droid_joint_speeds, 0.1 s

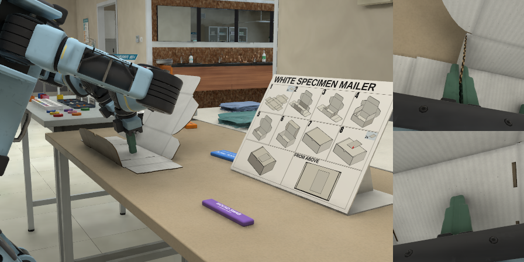R joints 91 27 -90 115 54 -79 92, 426 -38 17, 22 17 -96, -4 -98 -18, 0. L joints 92 37 -88 124 -145 86 84, 480 114 62, 55 -4 -83, -7 -100 0, 2. Torso joints 424. Base. Camera -199 -1355 331, 54 82 -17, 83 -55 0

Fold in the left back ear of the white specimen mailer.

[0.00, -0.01, 0.00, -0.01, 0.00, 0.00, 0.00, 1.00, -0.18, 0.04, -0.19, 0.22, -0.78, 0.06, 0.28, 1.00, -0.001, 0.000, 0.000, 0.00]
